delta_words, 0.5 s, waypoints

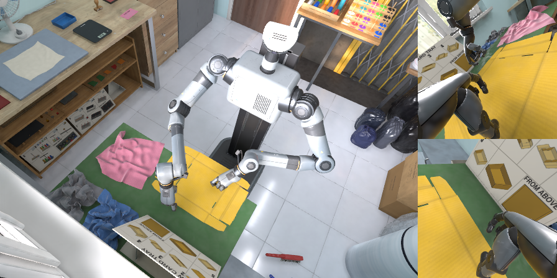R -71 1235 429, 17 94 29, -9 31 -95, 27, tips 17 17 108, 27 78 111, 6 44 75, -13 40 66. L 161 1244 510, -12 99 -5, 88 13 46, 37, tips 17 -8 118, 27 -77 109, 6 -44 74, -13 -41 67. Base. Camera 1274, 7 84 53, 100 -8 0

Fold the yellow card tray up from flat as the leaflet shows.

R right 29 down 8 near 41 tipaway 3 ccw 5 tipright 5 open 1t500499500i500499498m500500501r500500501 L right 44 down 19 away 91 tipnear 5 cw 4 tipleft 9 close 14t501486491i500508498m500500499r500500498 B500500500
